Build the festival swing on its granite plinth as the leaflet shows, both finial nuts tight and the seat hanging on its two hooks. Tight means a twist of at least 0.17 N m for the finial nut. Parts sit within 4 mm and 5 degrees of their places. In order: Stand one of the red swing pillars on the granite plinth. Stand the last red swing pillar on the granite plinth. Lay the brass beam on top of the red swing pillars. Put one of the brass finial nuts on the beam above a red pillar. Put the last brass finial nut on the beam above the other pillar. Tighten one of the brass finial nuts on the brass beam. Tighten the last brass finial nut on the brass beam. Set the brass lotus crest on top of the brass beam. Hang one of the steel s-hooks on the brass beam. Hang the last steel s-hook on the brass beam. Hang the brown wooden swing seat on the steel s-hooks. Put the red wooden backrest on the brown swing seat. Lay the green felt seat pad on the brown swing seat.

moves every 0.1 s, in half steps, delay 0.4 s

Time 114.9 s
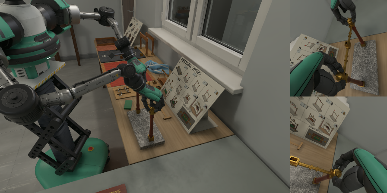C535 R511620395500600500600500501016t514531624i524561625m506563624r490540558l479540553e416577345 L492620448500600502423499564016t516469624i524438625m505438624r490459558l478460553e441554539

R499498501500578503500t503513496m500494498r499502499l500501499 L500500500499576501500m500506498r500499499
R499498501500586503500t503512497i498493498m500495498e540490580 L501498499500586500500
R499500501497580503500t502511497 L501498499500582500500
R499500501497564503500t502509498i498494498m500496499 L500498500499564501500
R499498501500540503500t502509498m500497499 L499498499499540501500t500484495i498510497
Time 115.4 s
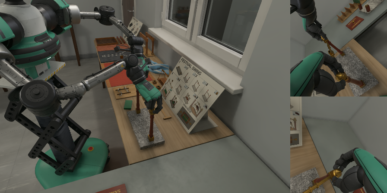C535 R511620395501600501577500436016t515531624i524562625m506563625r490542556l478541551e422581357 L493620448500600501482499598016t515469624i524438625m506437624r490458557l478459551e442552538

R496498501500518503500t502507498i499496498m500498499
R496500501t502505499i499496499m500498500r500500501l500500501 Lt500485495m500505499
L497498500501500499500
Rt502508498i499495499m500497499l501500501 Lt500486496
Rl501500500 Lt500487496i499509497m500504498
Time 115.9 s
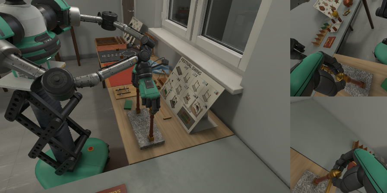C535 R511620396500600501531501405017t515530624i524562625m506563625r490543556l478542551e430578375 L493620448500600499538501593016t515469624i524438625m506437624r490457556l478459551e448558527

Rt502507498 Lt499488496
Rt501505499i499497499m500498499 Lt500491497i499506498m500503499
R500498500500496500500t500502500i500499500m500499500 L501498501500498500500t500497499i499502499m500501500e503490500
R500498500500494500500t500499500i500501500m500501500 L501500501500494500500t501500500i499499500m500499500e500492503
R500500500500490500500t500499500i500501500m500501500 L500500500500490500500t500501500i500499500m500499500
